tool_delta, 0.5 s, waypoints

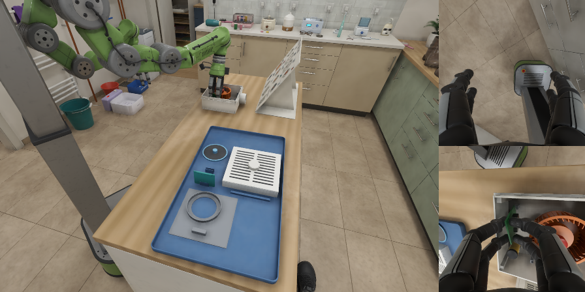R -14 510 1000, -11 96 -26, 21 28 94, 0, tips 18 -12 148, 18 2 141, -18 9 146, -18 -11 147. L -442 525 1218, 0 100 0, 65 0 -76, 126, tips 18 74 147, 18 -74 147, -18 -74 147, -18 74 147. Base. Camera 581, 1 64 77, 100 -1 0

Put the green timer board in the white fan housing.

R503491478491500500506t500500500i500509505m500500500r500500500 L500500500500500500500 B500500500
